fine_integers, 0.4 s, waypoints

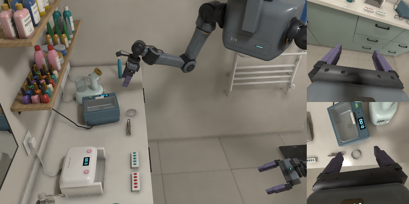R 438 -523 1073, 35 -23 -91, -66 -74 -7, 94. L 502 348 972, 53 -66 -52, -74 -66 8, 94. Base. Camera 1343 465 1920, -61 -52 -60, -65 76 -1
43774,-52252,107253,27777,-10827,6436,9400,50170,34811,97247,22115,-9337,11804,9400,0,0,0

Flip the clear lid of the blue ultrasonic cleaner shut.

42800,-51339,107577,27941,-10852,5643,9400,50212,34894,97317,22127,-9339,11815,9400,2,7,1
